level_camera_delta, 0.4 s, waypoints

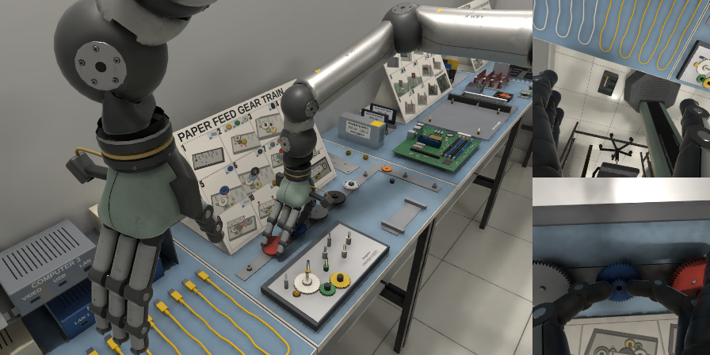R 41 608 703, -3 100 -3, -65 -4 -76, 13, tips 0 -18 129, 23 91 139, 0 13 130, -23 90 139. L -115 305 286, 0 100 0, 49 0 87, 126, tips 0 76 145, 23 -74 147, 0 -74 147, -23 -74 147. Base. Camera 1426, -3 55 84, 100 5 0

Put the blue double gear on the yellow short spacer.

R500493500500500500487t500503499i500499500m500494498r500494504 L500500500500500500500 B500500500
